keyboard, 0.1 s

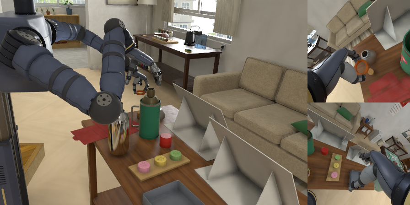R -29 321 989, 0 100 0, 98 0 20, 96, tips 15 -12 123, 21 106 124, 4 106 125, -13 107 122, -28 104 102. L -55 558 1532, -1 100 0, -84 -1 -55, 50, tips 15 -13 124, 23 -79 125, 6 -78 125, -10 -43 56, -22 -42 51. Camera 749, 2 38 93, 100 -5 0

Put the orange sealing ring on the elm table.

L> a5 f20 w14 q1 x15
